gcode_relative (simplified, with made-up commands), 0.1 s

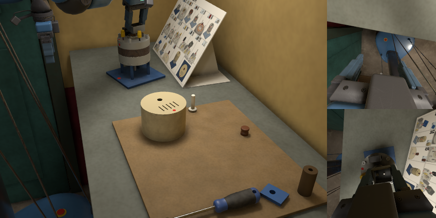R 474 224 1053, -10 27 -96, 94 35 0, 49. L 161 212 977, 0 0 -100, 0 -100 0, 94. Base. Camera 246 -959 1406, 23 83 -51, 96 -28 -1

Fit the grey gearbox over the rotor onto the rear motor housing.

T1 G91 G1 X0.0 Y0.0 Z-2.4 A0.0 B0.0 C0.0 S41.3
